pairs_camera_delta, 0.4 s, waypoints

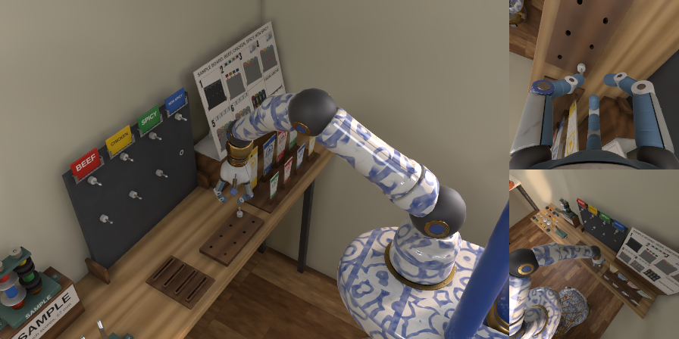R -66 79 1413, -12 70 70, -83 -46 31, 35, tips 0 -26 146, 22 12 146, -22 12 146. Base. Camera 1088, 0 -76 -65

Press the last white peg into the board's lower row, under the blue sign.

position x=+16 y=+31 z=+34 rotation rx=-4.1 ry=+4.5 rz=-5.1 thumb thumb_x=+0 thumb_y=+1 thumb_z=+0 index index_x=+0 index_y=+0 index_z=+0 middle middle_x=+0 middle_y=+0 middle_z=+0 | base forward=+0 left=+0 turn_left=+0.0
